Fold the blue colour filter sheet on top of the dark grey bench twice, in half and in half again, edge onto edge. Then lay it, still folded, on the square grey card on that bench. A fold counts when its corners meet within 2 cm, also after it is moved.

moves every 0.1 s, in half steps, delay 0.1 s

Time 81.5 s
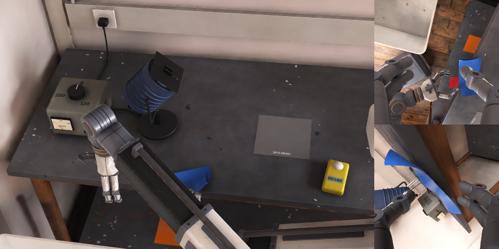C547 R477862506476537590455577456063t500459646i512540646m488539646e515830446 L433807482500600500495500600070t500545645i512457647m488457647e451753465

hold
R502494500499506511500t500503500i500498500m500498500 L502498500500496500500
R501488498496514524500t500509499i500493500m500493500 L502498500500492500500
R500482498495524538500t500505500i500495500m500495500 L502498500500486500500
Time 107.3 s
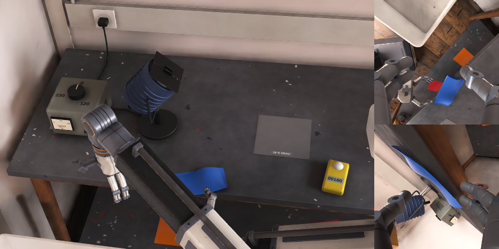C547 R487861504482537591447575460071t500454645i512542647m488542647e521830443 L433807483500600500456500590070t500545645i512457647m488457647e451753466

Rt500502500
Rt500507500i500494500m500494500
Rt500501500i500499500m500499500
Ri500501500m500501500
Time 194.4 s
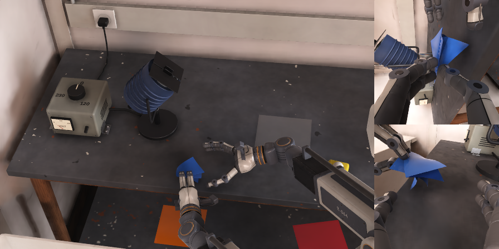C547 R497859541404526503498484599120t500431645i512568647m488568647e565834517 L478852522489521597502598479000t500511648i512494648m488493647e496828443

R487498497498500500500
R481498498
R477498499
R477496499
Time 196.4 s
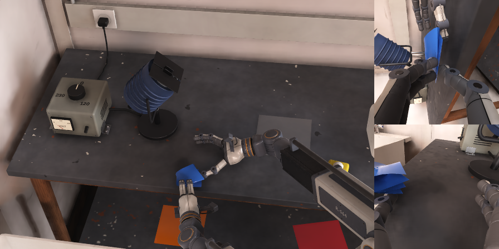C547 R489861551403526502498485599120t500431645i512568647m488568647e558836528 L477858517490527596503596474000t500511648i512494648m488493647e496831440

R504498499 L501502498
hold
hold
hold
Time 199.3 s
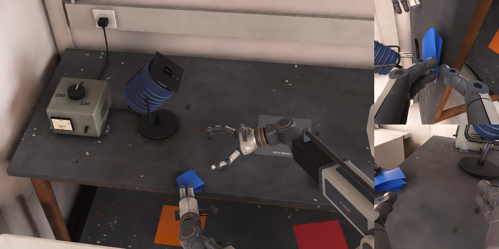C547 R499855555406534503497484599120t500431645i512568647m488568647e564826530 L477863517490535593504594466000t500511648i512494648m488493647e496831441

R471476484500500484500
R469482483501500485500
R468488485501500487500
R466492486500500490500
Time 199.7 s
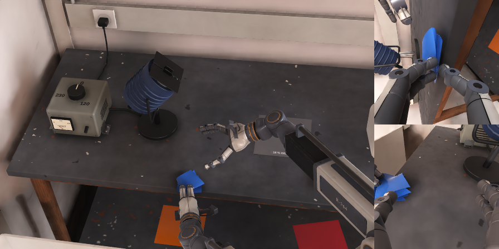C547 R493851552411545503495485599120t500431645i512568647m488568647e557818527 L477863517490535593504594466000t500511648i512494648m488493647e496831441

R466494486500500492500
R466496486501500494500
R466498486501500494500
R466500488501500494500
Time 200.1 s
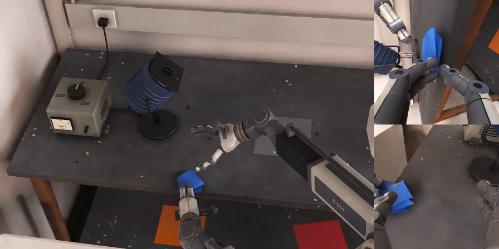C547 R485850550413550503495485599120t500431645i512568647m488568647e549815525 L477863517490535593504594466000t500511648i512494648m488493647e496831441

R464502488501500496500
R465506490501500496500
R469512491
R474518494
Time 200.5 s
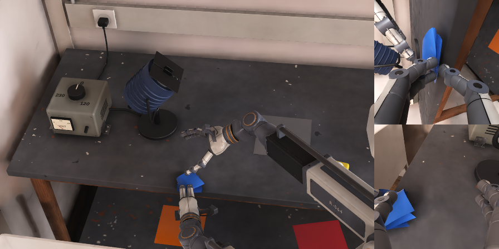C547 R478852548415553503494485599120t500431645i512568647m488568647e542816524 L477863517490535593504594466000t500511648i512494648m488493647e496831441

R483522496
R490524494
R495522495
R499518496
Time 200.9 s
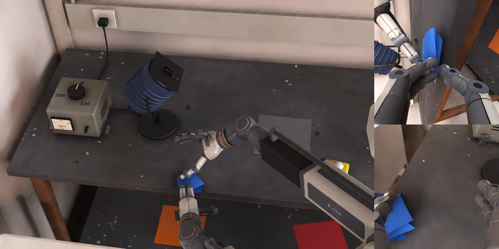C547 R475857547415553503494485599120t500431645i512568647m488568647e540820524 L477863517490535593504594466000t500511648i512494648m488493647e496831441

R500514498
R502510500
R502506500
R502502500
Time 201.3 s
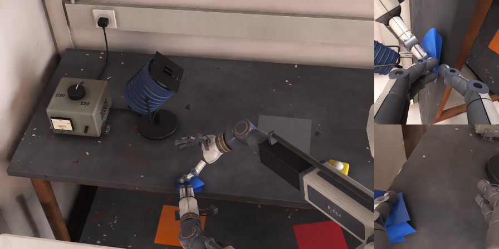C547 R474860547415553503494485599120t500431645i512568647m488568647e540823524 L477863517490535593504594466000t500511648i512494648m488493647e496831441

R501500498
hold
hold
hold
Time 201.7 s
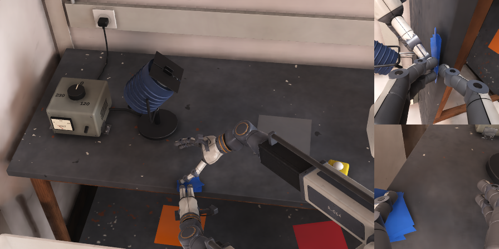C547 R474861547415553503494485599119t500431645i512568647m488568647e540823524 L477863517490535593504594466000t500511648i512494648m488493647e496831441

Lt500493497i500505498m500503499
Rt500499500 Lt500501498i500496499m500495500
Lt500510498i500487498m500487499
Lt500514499i500484499m500484500
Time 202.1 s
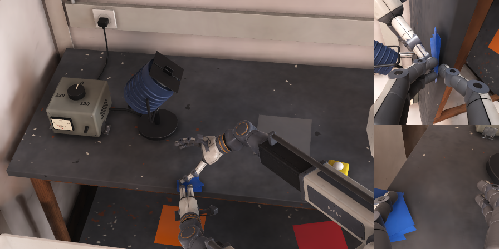C547 R474861547415553503494485599120t500431645i512568647m488568647e540823524 L477863517490535593504594466001t500511646i512492648m488491647e496831441

Lm500488500
hold
hold
hold
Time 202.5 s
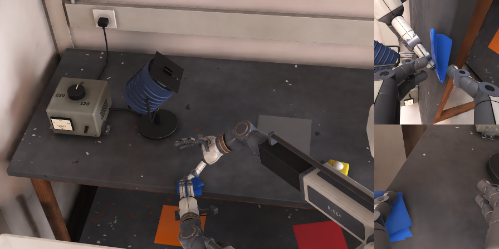C547 R474861547415553503494485599120t500430645i512568647m488568647e540823524 L477863517490535593504594466029t500524646i512478647m488478647e496831441

hold
hold
hold
L502496500
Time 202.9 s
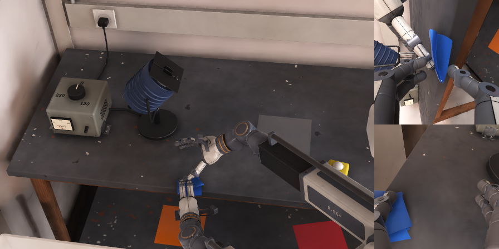C547 R474861547415553503494485599120t500430645i512568647m488568647e540823524 L477863517490535593504594466030t500524646i512477647m488477647e496831441

hold
hold
hold
L500496498
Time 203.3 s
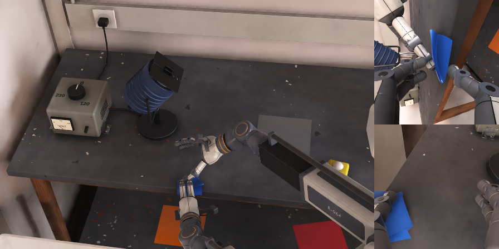C547 R474861547415553503494485599120t500430645i512568647m488568647e540823524 L477863517490535593504594466030t500524646i512477647m488477647e496831441

hold
hold
hold
hold
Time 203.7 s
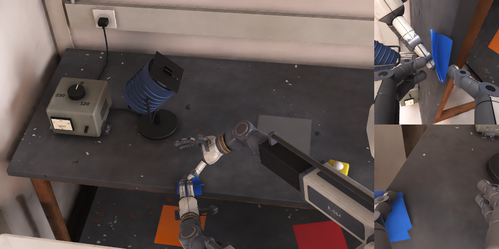C547 R474861547415553503494485599120t500430645i512568647m488568647e540823524 L477863517490535593504594466030t500524646i512477647m488477647e496831441

hold
hold
R500496500
R500492500
R502490500
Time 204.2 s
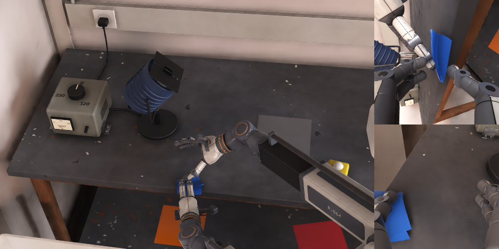C547 R474860547415553503494485599120t500430645i512568647m488568647e540822524 L477863517490535593504594466030t500524646i512477647m488477647e496831441

R501488498
R502486500
R502484500
R502484500499500502500
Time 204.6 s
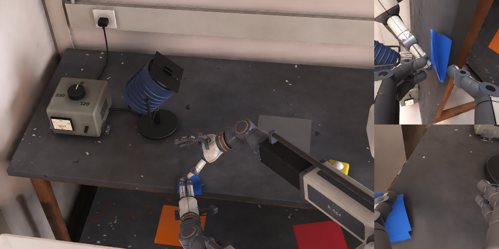C547 R474858547415553503494485599120t500430645i512568647m488568647e540821524 L477863517490535593504594466030t500524646i512477647m488477647e496831441

R502484500
R502484500500500502500
R502484500
R502484501500500502500
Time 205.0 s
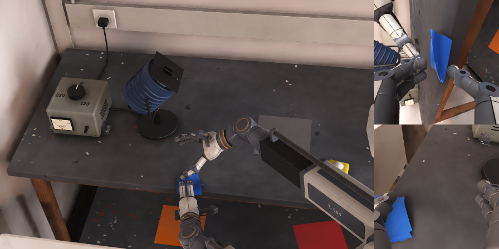C547 R475855547415552503494485599120t500430645i512568647m488568647e541819524 L477863517490535593504594466030t500524646i512477647m488477647e496831441

R502484501
R502484501500500502500
R502484501500500502500
R502484501
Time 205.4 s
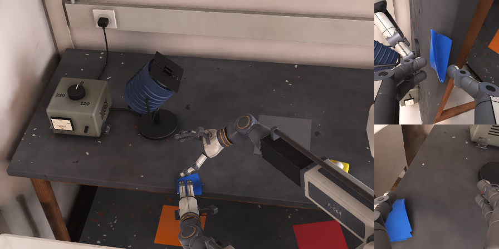C547 R475853548414551503494485599120t500430645i512568647m488568647e541817525 L477863517490535593504594466030t500524646i512477647m488477647e496831441

R502488500500500502500
R502492500
hold
hold
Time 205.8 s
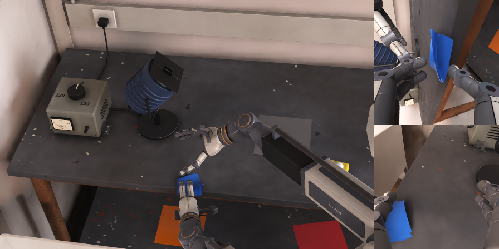C547 R475851548414550503495485599120t500430645i512568647m488568647e542816525 L477863517490535593504594466030t500524646i512477647m488477647e496831441

hold
R504498499 L501496498498500500500i500499500m500499500
R506498501 L503494497496500499500t500503500i500497500m500497500
R510498506 L505492495489498499500
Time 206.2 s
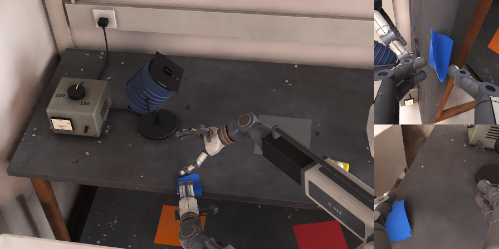C547 R476851548414550503495485599120t500430645i512568647m488568647e542816525 L477863517490536593504593464031t500525646i512476647m488476647e496830441

R513500509 L507492494485498498500i500497500m500497500
R515502511 L506490492481498498500t500503500i500496500m500496500
R515502511500500498500 L507490494481496498500
R515502509 L509490494479496499500t500504500i500496500m500496500
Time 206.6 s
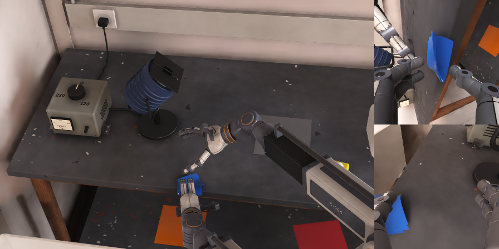C547 R478852550414551503494485599120t500430645i512568647m488568647e544817527 L479862516489547588506588453039t500529646i512472647m488472647e498823442

R514502507 L509490496479496499500t500503499
R514504507500500498500 L510490498479496499500t500505499i500495499m500495499
R512504507 L513492501477496499500t500503500i500497500m500497500
R511506503501500498500 L516492504475496500500t500505500i500495500m500495500
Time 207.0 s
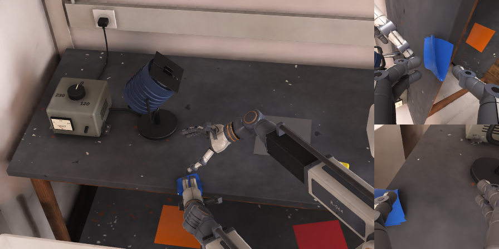C547 R481853552414552503494486599120t500430645i512568647m488568647e546817529 L481861515487560579508580441048t500533645i512468647m488468647e500817446

R511508501 L514492507476496502500i500496500m500496500
R508512500 L515496509476496502500t500505500i500495500m500495500
R506516501 L513500509476496502500
R504518499500500498500 L512504507478496501500t500504500i500496500m500496500
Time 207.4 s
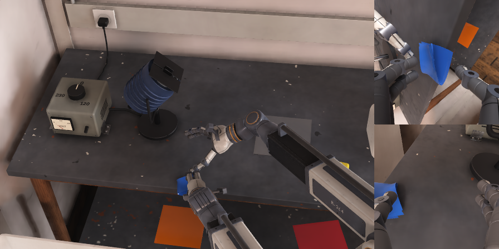C547 R483856553415552503494485599120t500430645i512568647m488568647e547820529 L484861517485573567509568428058t500538646i512463647m488463647e503811453

R503516497 L510506506480496501500t500503500i500497500m500497500
R501514498 L507506504484496502500
R501512498 L505504503490496502500
R501508498 L504502501494498501500i500499500m500499500
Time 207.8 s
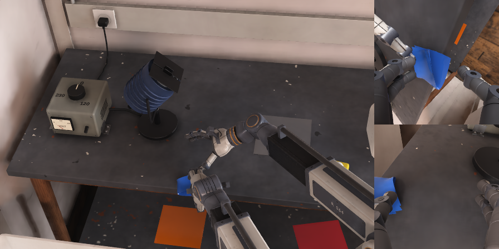C547 R483860553415553503494485599120t500430645i512568647m488568647e547822529 L485862518482580558510560421063t500541646i512461647m488461647e505809459

hold
R500498498 L502500500
hold
L502498500
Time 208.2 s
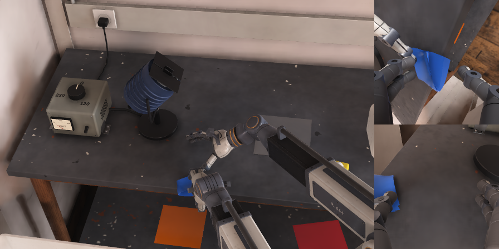C547 R483861553415553503494485599120t500430645i512568647m488568647e547823529 L485863518482580557510559420063t500541646i512460647m488460647e506809460

hold
hold
L501500498
L501502498500500498500
L501506498
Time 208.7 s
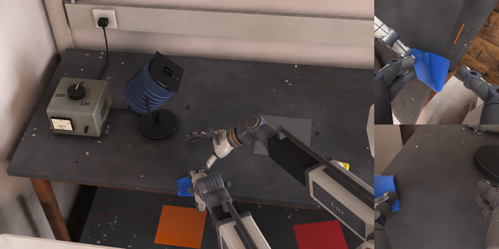C547 R483861553415553503494485599120t500430645i512568647m488568647e547823529 L486863518482581556511559420063t500541646i512460647m488460647e506809460

L499508496500500498500
L499512494501500498500
L501512494501500496500
L502512491501500496500
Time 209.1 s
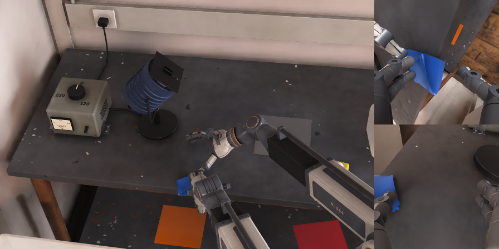C547 R483861553415553503494485599120t500430645i512568647m488568647e547823529 L485866518484581557512559420063t500541646i512460647m488460647e505811460

L501510489501500496500
L499508488501500496500
L501506487501500496500
L501504485501500496500
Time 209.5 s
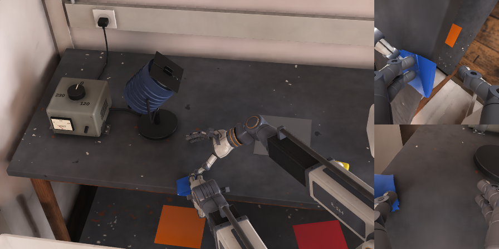C547 R483861553415553503494485599120t500430645i512568647m488568647e547823529 L485868516486581557514559420063t500541646i512460647m488460647e504813458

Rt500501500 L501502485
L499498488
L500498492
hold
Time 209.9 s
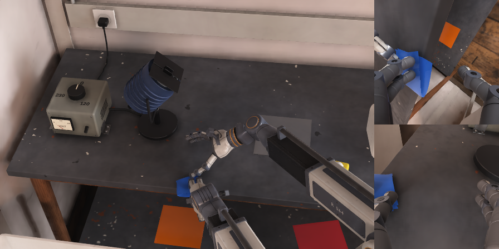C547 R483861553415553503494485599120t500431645i512568647m488568647e547823529 L485869513487581557514559420063t500541646i512460647m488460647e503813456

L501498498
hold
hold
hold
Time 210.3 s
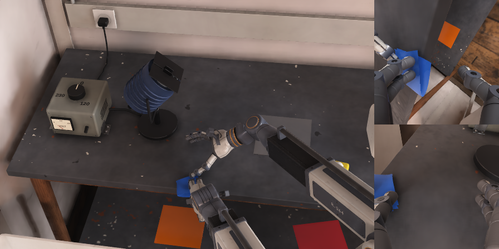C547 R483861553415553503494485599119t500431645i512568647m488568647e547823529 L485869513487581557514559420063t500541646i512460647m488460647e503813456

L499498496
L499498494499500502500
L498498492499500504500
L498496492499500506500
L498498492499500506500
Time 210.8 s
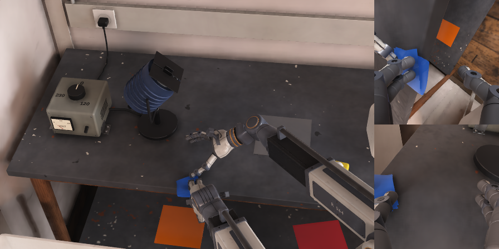C547 R483861553415553503494485599119t500431645i512568647m488568647e547823529 L485869512485581557513559420063t500541646i512460647m488460647e504813455

L499498494499500504500
L499498494
L499496496500500502500
hold
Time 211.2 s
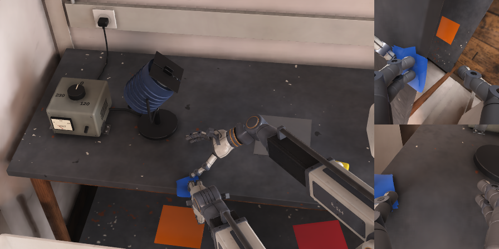C547 R483861553415553503494485599119t500431645i512568647m488568647e547823529 L484869511483581557512559420063t500541646i512460647m488460647e505813454

hold
hold
L501494498
L501490498
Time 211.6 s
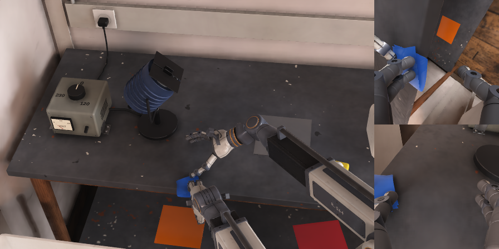C547 R483861553415553503494485599119t500431645i512568647m488568647e547823529 L484869511483581557511559420063t500541646i512460647m488460647e505813454

L500482500498502500500
L496476501
L492472500498506499500
L490472500496508499500
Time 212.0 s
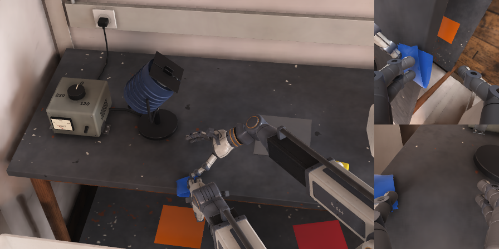C547 R483861553415553503494485599119t500431645i512568647m488568647e547823529 L484865512484581556510558419063t500541646i512460647m488460647e504810455

L488474503496508499500
L489476505496508499500
L490482502496506499500
L492488502
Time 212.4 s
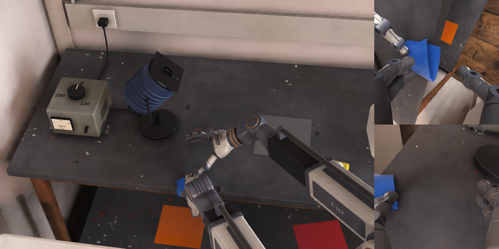C547 R483861553415553503494485599119t500431645i512568647m488568647e547823529 L481860512488583554506555416063t500541646i512460647m488460647e500806457

L498494500498502500500
L500496498
hold
hold
R501494498 L500494500
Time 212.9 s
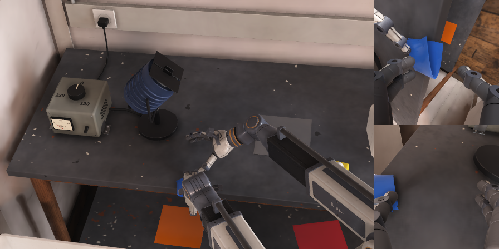C547 R483861553415553503494485599119t500431645i512568647m488568647e547823529 L481860513489584553505554416063t500541646i512460647m488460647e499805457

R501490498 L496488499
R501480498 L489478499
R503472495502500500500 L481470498502502500500
R504464491505502497500t500504501i500497501m500497501 L473458498501506498500
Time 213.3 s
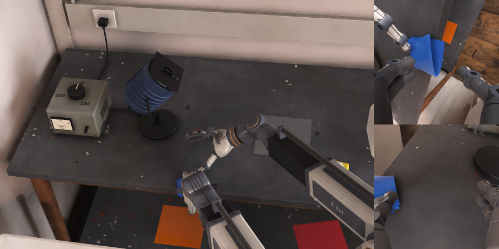C547 R483858553415553503494485599119t500431645i512568647m488568647e547820528 L479857513489584553505554416063t500541646i512460647m488460647e497802457

R505460486506504492500t500503500i500497500m500497500 L462452497501510498500m500501500
R505454480510506489500t500504501i500497501m500497501 L454448497501514496500
R508454475511508487500t500510502i500493501m500493501 L450448496501516496500t500499500i500501500
R510456473513508485500t500503499i500497499m500497499 L450450496501518494500
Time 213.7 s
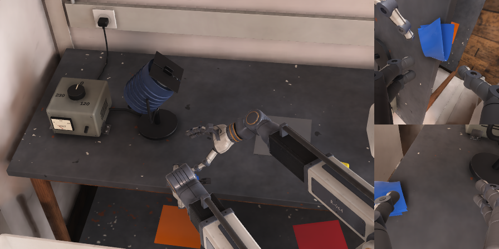C547 R484850550419557509496480598112t500435646i512565647m488565647e547810521 L471848512495584555500555416063t500541646i512460647m488460647e486795458

R509462471514508482500t500501499i500498499m500498499 L453454495502520493500
R509470469514510482500t500499499i500498499m500498499 L457460494503518495500t500496500i500503500m500503500
R506474466515510484500t500501500i500496500m500496500 L462464495501516496500t500499500i500501500m500501500
R506478466513508486500t500503500i500496500m500496500 L466466496500514498500
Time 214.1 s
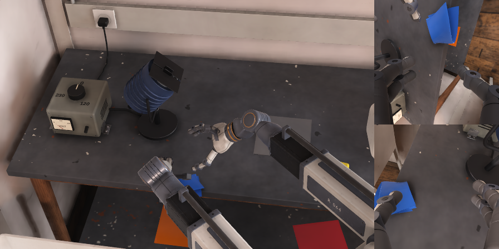C547 R486844544427566520500471596104t500439646i512560647m488560647e545801509 L462839512505583556491556418060t500539646i512462647m488462647e473789458

R504482464515508486500t500504500i500496500m500496500 L470468497501512498500
R501488463515508484500i500496500m500496500 L474470496501510498500
R501488461515508484500t500503500i500496500m500496500 L476472496502510500500
R501490461515506486500i500495500m500495500 L480474495502508500500
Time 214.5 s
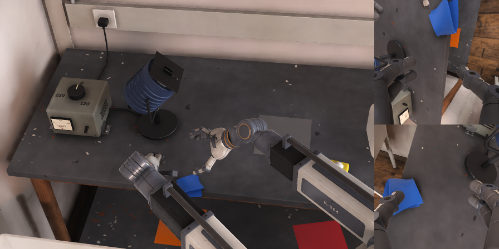C547 R487841537436570531502461592096t500443646i512555647m488555647e542797497 L456833511512583555485556419060t500539646i512462647m488462647e465784459

R501494461515506486500t500506500i500495500m500495500 L484476494502508500500
R499496461515508484500t500503500i500495500m500495500 L484476496502506500500
R498498459515508484500t500506500i500495500m500495500 L486476495502506500500
R498502459515508486500t500502500i500495500m500495500 L486478495502504501500
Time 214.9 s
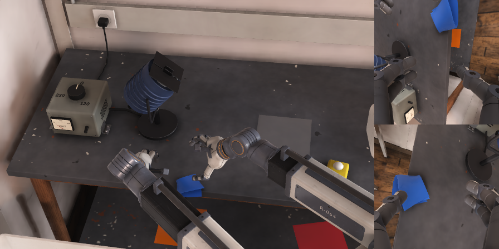C547 R486840529445573541502452587086t500447646i512550647m488550647e538796485 L452828510515582556481558421060t500539646i512462647m488462647e460781458

R498504459515506486500t500506500i500495500m500495500 L488480495500504502500
R496506460515506486500t500503500i500495500m500495500 L491482496500504500500
R497510462515506486500t500507500i500495500m500495500 L491482496502504500500
R497516462515506486500t500499500i500499500m500499500 L491484496
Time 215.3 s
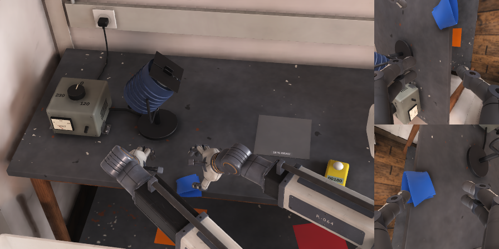C547 R486842522455573552500442582075t500452646i512544647m488544647e534797474 L450825510516581556478558422060t500539646i512462647m488462647e458778458

R497518462518506487500t500506500i500494500m500494500 L493486498500502502500
R494522460519506487500t500503500i500495500m500495500 L496488499500502500500
R495526462521506486500t500507500i500495500m500495500 L496490499
R493530463521508486500i500496500m500496500
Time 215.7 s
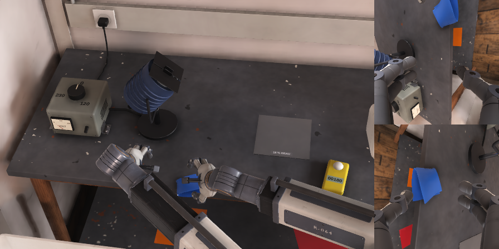C547 R485846514464569562498432574065t500457646i512539647m488539647e529803463 L448823509517581556477559422060t500539646i512462647m488462647e456776458

R493534463523508486500t500505500i500495500m500495500 L498494499
R491540465525506486500t500505500i500495500m500495500
R491544471529506485500t500505500i500495500m500495500 L500494498
R491548482530506487500t500505500
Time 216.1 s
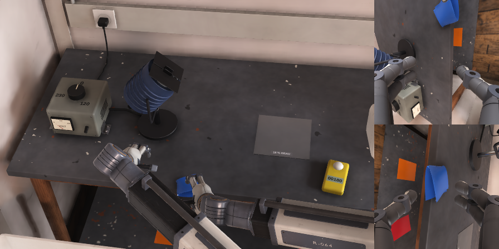C547 R483854507474560575494421561054t500463646i512534647m488534647e522814452 L447822509517581556477559422060t500539646i512462647m488462647e455776458

R492550494531504490500t500503499 L500496500
R495542512526502496500t500510498i500492499m500492499
R494530524520500499500t500504499i500497499m500497499
R496516526t500500501i500501500m500501500
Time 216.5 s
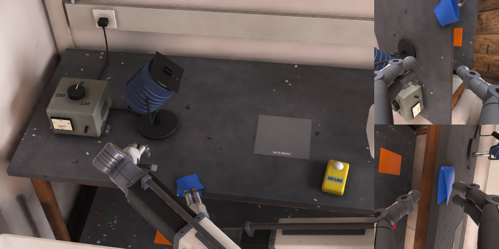C547 R481863507479545587491411544041t500470645i512528646m488528646e517828449 L447822509517581556477559422060t500539646i512462647m488462647e455776458

R498506517504500501500t500497501
R500498508502500500500
Ri500501500m500501500
hold
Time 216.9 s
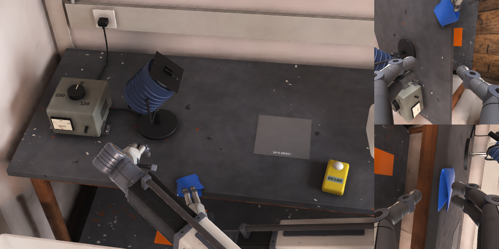C547 R480865511479542588490409541044t500469646i512530647m488530647e516830450 L447822509517581556477559422060t500539646i512462647m488462647e455776458

hold
R500498502i500499500m500499500
R499498506t500501500i500500501m500500501
R499498513t500504499i500497500m500497500
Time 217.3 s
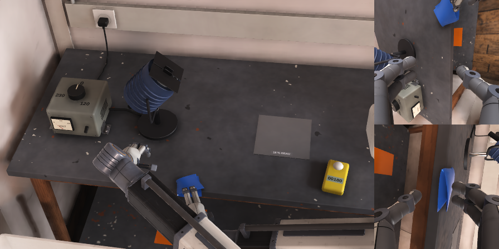C547 R480865511479542588490409541045t500469646i512530646m488530646e516830451 L447822509517581556477559422060t500539646i512462647m488462647e455776458

R498498519t500503500i500497500m500497500
R497498523t500505499i500496499m500496499
R496498524t500510498i500492498m500492498
R497498521t500501500i500498500m500498500
